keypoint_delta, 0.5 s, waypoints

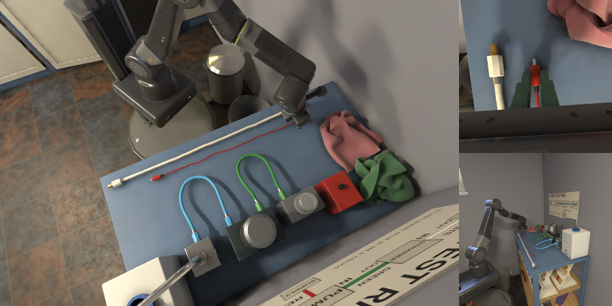R 254 768 433, 39 91 17, 40 0 -92, 12. Base. Camera 785, 0 93 37, 100 0 0

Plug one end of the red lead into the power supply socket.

R490450490520500458497500476 B500500500
